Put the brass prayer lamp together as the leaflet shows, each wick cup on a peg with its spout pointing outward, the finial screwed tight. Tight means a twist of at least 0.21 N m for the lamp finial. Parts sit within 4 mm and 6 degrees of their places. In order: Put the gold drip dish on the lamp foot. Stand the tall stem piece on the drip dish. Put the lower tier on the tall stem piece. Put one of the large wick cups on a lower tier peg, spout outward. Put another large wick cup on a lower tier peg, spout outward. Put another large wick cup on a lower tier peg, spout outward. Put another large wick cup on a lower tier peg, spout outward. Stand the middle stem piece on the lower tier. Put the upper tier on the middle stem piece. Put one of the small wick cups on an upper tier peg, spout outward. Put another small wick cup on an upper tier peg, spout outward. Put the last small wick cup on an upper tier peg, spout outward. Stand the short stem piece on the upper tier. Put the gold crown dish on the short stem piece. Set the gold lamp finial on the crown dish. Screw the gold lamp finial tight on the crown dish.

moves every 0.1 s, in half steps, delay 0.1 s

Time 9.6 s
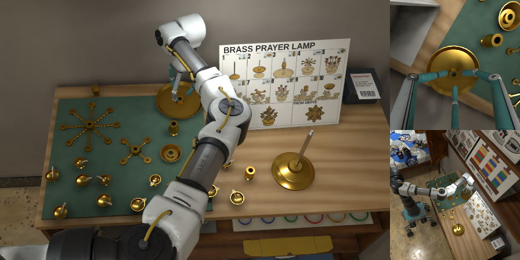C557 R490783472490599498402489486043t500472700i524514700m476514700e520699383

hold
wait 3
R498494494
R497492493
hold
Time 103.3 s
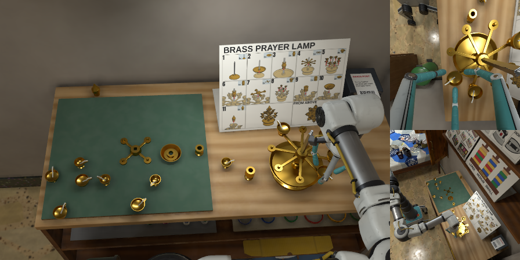C557 R597762387499600500545500589053t500467700i529517700m471517700e586682294

R467424485
R437430474500498500500
R410450462500494500500
R382480457500486500500
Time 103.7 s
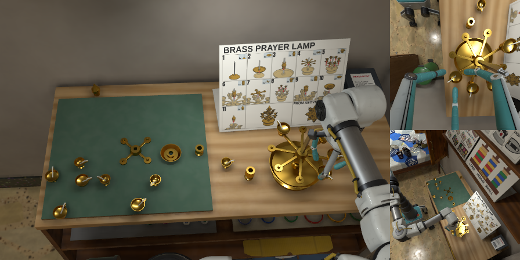C557 R593752385500600501545500589053t500467700i529517700m471517700e587680292

R368500458500478500500
R359514465498470501500
R355518474498464501500
R352522483498462501500
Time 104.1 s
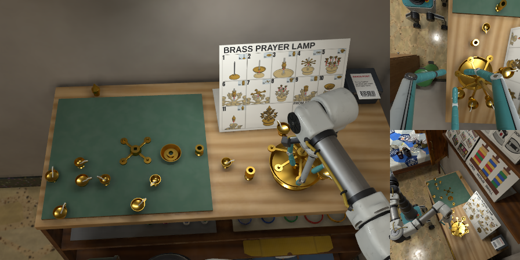C557 R574750379500600501536499593053t500467700i529517700m471517700e587678287

R353522490498460501500
R353522496498460501500
R351522500498458501500
R352522505501458502500
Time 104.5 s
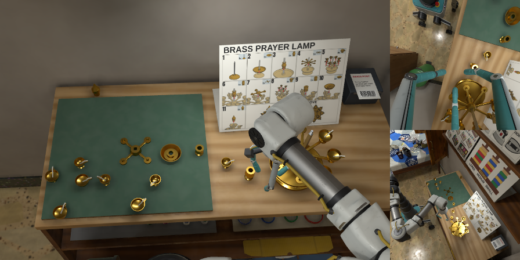C557 R551754377500600500515500599053t500467700i529517700m471517700e587680293

R351522507501458502500
R351522510501460502500e480538593
R351522510500460500500e470538606
R352522512500460500500
